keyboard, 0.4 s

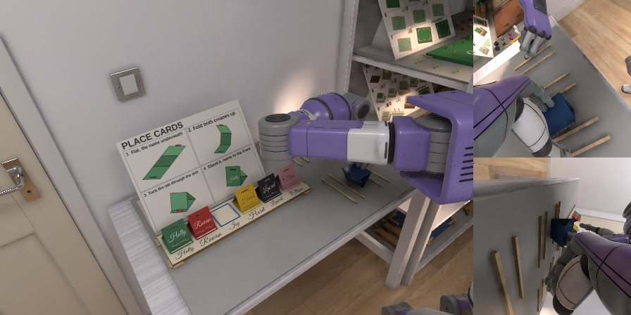R 478 661 903, -52 50 69, -78 5 -62, 0, tips 22 44 80, 17 46 124, 6 44 74, -10 40 66. L 320 642 796, -28 94 -20, -76 -35 -55, 70, tips 15 -4 124, 21 -89 125, 4 -89 126, -13 -90 122. Base. Camera 1531, -5 58 81, 100 9 0

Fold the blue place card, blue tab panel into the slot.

L> d7 f2 w5 k1 j1
